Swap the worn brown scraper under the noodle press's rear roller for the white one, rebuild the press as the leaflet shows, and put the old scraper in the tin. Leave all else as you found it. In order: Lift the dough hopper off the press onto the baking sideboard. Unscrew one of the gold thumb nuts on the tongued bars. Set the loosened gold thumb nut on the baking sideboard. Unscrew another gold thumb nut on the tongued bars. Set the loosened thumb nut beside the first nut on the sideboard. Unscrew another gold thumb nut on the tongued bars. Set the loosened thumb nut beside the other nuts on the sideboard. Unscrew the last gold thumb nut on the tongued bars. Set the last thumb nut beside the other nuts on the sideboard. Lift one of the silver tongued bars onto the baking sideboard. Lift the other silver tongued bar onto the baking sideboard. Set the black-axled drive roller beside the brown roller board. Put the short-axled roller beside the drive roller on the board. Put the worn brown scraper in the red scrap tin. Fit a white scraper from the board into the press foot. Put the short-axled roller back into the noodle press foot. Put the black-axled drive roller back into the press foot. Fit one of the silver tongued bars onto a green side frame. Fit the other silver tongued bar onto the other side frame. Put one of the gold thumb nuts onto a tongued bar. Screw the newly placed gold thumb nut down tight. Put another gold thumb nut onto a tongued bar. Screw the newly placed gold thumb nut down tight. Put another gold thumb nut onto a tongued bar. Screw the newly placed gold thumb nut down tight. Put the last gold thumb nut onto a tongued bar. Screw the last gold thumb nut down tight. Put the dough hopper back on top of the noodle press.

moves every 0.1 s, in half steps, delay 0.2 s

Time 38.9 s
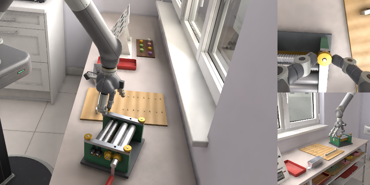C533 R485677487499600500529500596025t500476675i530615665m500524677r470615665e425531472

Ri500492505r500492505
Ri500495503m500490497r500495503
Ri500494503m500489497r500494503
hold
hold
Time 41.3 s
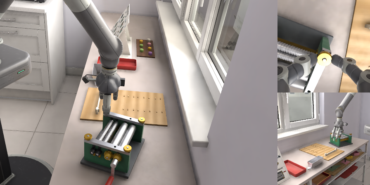C533 R485677487499600500492500600024t500476675i530595676m500524678r470595676e425531469

R500498500500478500500
R499498498500478500500
R499500498500480500500
R500500500500480500500
R500498500500480500500
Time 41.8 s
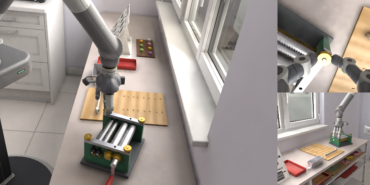C533 R485677487499600499472500596024t500476675i530595676m500524677r470595676e426532467

R500500500500478500500
R498500501500478500500
R498498501500480500500
R500500500500480500500
R500500500500480500500
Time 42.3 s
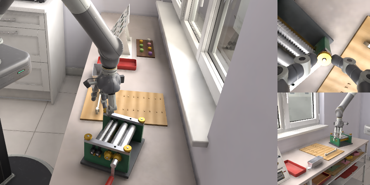C533 R485677487499600499453500588024t500476676i530595676m500523677r470595676e426532465

R498498499500480500500
R498500499500478500500
R500500500500484500500
hold
R500498500500498500500
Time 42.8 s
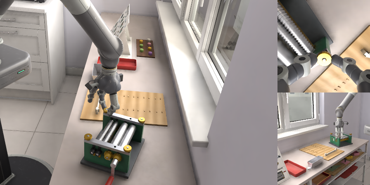C533 R485677487500600499438500578024t500476676i530595676m500523677r470595676e426533463

hold
hold
R500500500500488500500
R500500500500464500500
R501498502500448500500
R503498503502444499500
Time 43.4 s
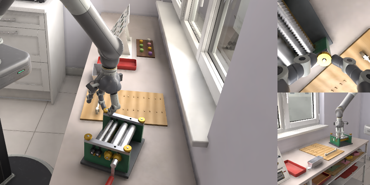C533 R485677487499600499432500573025t500476676i530595676m500523677r470595676e426533462

R504498505502442499500
R502498506501442498500t500509497m500489496
R502500506500522500500m500490497 B500500500
R503500512
Rm500492498
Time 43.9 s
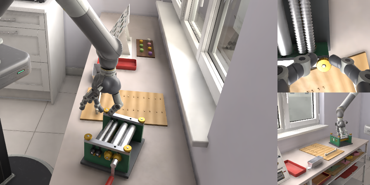C533 R484677484499600498408500538018t500477675i530595676m500518676r470595676e425534459

hold
Rm500491497
R501500502500500500500t500503499m500495498
Rt500499500m500499500
Rt500498500m500502500
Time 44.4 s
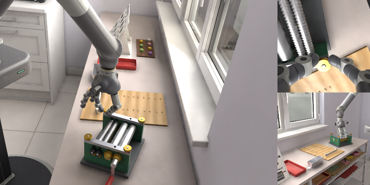C533 R484677484498600498416500554016t500479675i530595676m500518676r470595676e425533459

Rt500497500m500503500
Rt500496500m500504500
Rt500494500i500508496m500507500r500508496
Rt500494500i500517491m500507501r500517491
Rt500495501i500517491r500517491
